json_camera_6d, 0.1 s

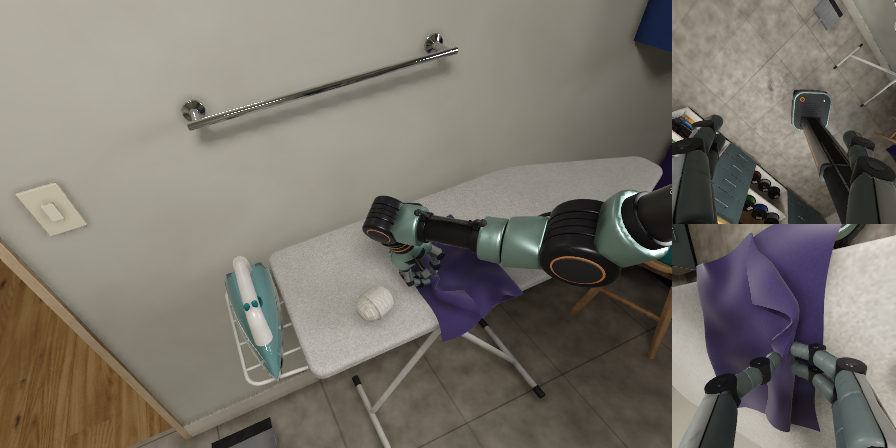R 211 111 910, 51 51 70, -78 62 12, 9, tips 0 -11 145, 12 15 146, -12 15 146. L 3 332 79, 12 73 68, 39 -66 64, 126, tips 0 75 145, 12 -74 147, -12 -74 147. Camera 1635, -11 -73 -68
{"right": {"position": [0.211, 0.111, 0.910], "rotation": [0.367, 0.604, -0.708, -0.778, 0.616, 0.122], "gripper": 0.009, "thumb": [0.000, -0.011, 0.145], "index": [0.012, 0.015, 0.146], "middle": [-0.012, 0.015, 0.146]}, "left": {"position": [0.003, 0.332, 0.079], "rotation": [-0.915, -0.187, 0.358, 0.386, -0.662, 0.643], "gripper": 0.126, "thumb": [0.000, 0.075, 0.145], "index": [0.012, -0.074, 0.147], "middle": [-0.012, -0.074, 0.147]}}

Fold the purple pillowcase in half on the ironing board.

{"right": {"position": [0.210, 0.110, 0.909], "rotation": [0.367, 0.604, -0.708, -0.778, 0.616, 0.122], "gripper": 0.035, "thumb": [0.000, -0.026, 0.145], "index": [0.012, 0.025, 0.147], "middle": [-0.012, 0.025, 0.147]}, "left": {"position": [0.003, 0.332, 0.079], "rotation": [-0.915, -0.188, 0.357, 0.386, -0.661, 0.643], "gripper": 0.126, "thumb": [0.000, 0.075, 0.145], "index": [0.012, -0.074, 0.147], "middle": [-0.012, -0.074, 0.147]}}
